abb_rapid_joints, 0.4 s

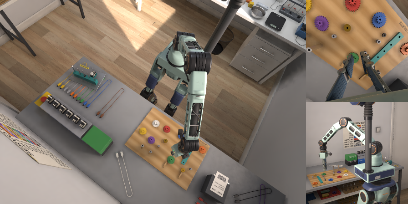R joints -30 49 5 84 -5 48 -19, 510 312 95, -1 -1 -100, -83 56 0, 23. Torso joints 405. Base. Camera 781 187 1173, -39 -14 -91, -56 82 11
MoveAbsJ [-29.8,49.4,5.0,83.6,-5.3,47.7,-19.2], vmax, fine, tool0;
g_MoveTo 23.4;
Set_torso [404.7];
Set_base [0.0,0.0,0.0];

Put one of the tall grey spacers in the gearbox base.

MoveAbsJ [-37.7,61.3,5.0,63.0,-5.3,55.7,-12.3], vmax, fine, tool0;
Set_base [-0.1,0.1,0.0];
